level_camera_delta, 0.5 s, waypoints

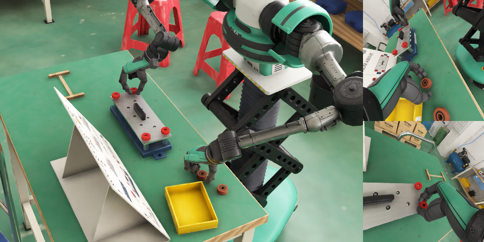R -114 977 1386, 0 100 -1, -98 0 18, 14, tips 18 32 123, 24 56 124, 8 65 126, -10 43 56, -22 42 51. L 110 1039 1057, 0 100 0, 64 0 -77, 44, tips 15 -17 124, 23 -75 125, 7 -76 125, -10 -41 66, -22 -39 59. Base. Camera 1053, 3 62 78, 100 -5 0

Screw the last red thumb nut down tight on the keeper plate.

R500500506501502500498t503502499i500501500m500501500r500499500l500500500 L501500502500500500490t500495500i500505501m500506500r500500499l500500499 B500500500
